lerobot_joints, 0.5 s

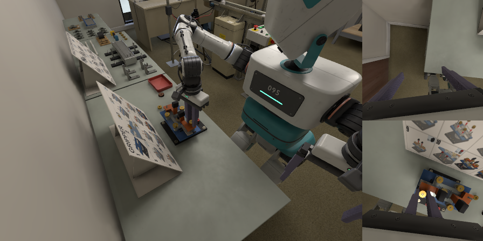R joints 125 37 -109 108 117 -86 53, 409 -148 110, 0 0 -100, 21 -98 0, 23. L joints 136 62 -100 112 -58 110 -113, 346 293 207, 0 0 -100, 23 -97 0, 128. Torso joints 264. Base. Camera 684 266 651, -32 -60 -73, -85 52 -5
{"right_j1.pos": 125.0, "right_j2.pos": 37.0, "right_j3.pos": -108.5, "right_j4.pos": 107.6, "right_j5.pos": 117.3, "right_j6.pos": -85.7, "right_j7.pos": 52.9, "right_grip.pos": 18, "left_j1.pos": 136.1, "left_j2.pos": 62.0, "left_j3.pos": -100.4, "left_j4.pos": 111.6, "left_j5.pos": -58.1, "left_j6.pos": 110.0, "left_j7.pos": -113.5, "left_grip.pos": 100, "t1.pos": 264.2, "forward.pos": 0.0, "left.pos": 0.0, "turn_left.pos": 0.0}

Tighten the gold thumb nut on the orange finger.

{"right_j1.pos": 131.5, "right_j2.pos": 34.8, "right_j3.pos": -116.7, "right_j4.pos": 107.6, "right_j5.pos": 121.8, "right_j6.pos": -80.5, "right_j7.pos": 112.2, "right_grip.pos": 0, "left_j1.pos": 136.1, "left_j2.pos": 62.0, "left_j3.pos": -100.4, "left_j4.pos": 111.6, "left_j5.pos": -58.1, "left_j6.pos": 110.0, "left_j7.pos": -113.5, "left_grip.pos": 100, "t1.pos": 264.0, "forward.pos": -0.1, "left.pos": 0.0, "turn_left.pos": 0.0}
